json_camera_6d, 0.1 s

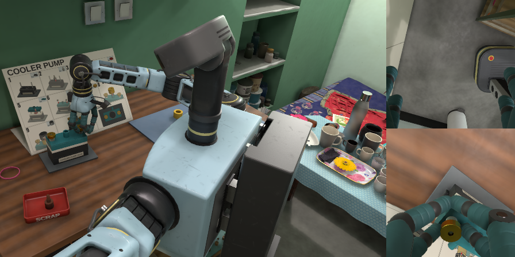R -364 -2 1205, -11 83 55, -29 50 -82, 0, tips 18 -5 130, 19 6 130, -19 18 131, -19 -17 131. L -462 282 560, -11 83 55, 44 -45 78, 112, tips 19 66 131, 19 -66 131, -19 -66 131, -19 66 131. Base. Camera 811, 11 -83 -55
{"right": {"position": [-0.364, -0.002, 1.205], "rotation": [0.952, 0.247, -0.181, -0.285, 0.504, -0.815], "gripper": 0.000, "thumb": [0.018, -0.005, 0.130], "index": [0.019, 0.006, 0.130], "middle": [-0.019, 0.018, 0.131], "ring": [-0.019, -0.017, 0.131]}, "left": {"position": [-0.462, 0.282, 0.560], "rotation": [-0.892, -0.323, 0.317, 0.440, -0.454, 0.775], "gripper": 0.112, "thumb": [0.019, 0.066, 0.131], "index": [0.019, -0.066, 0.131], "middle": [-0.019, -0.066, 0.131], "ring": [-0.019, 0.066, 0.131]}, "base": [0.000, 0.000, 0.000]}

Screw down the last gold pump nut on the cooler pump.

{"right": {"position": [-0.366, 0.000, 1.200], "rotation": [0.846, 0.367, -0.388, -0.523, 0.425, -0.739], "gripper": 0.000, "thumb": [0.018, 0.003, 0.126], "index": [0.019, -0.008, 0.123], "middle": [-0.019, 0.002, 0.125], "ring": [-0.019, -0.001, 0.125]}, "left": {"position": [-0.462, 0.282, 0.559], "rotation": [-0.892, -0.324, 0.317, 0.440, -0.454, 0.775], "gripper": 0.112, "thumb": [0.019, 0.066, 0.131], "index": [0.019, -0.066, 0.131], "middle": [-0.019, -0.066, 0.131], "ring": [-0.019, 0.066, 0.131]}, "base": [0.000, 0.000, 0.000]}
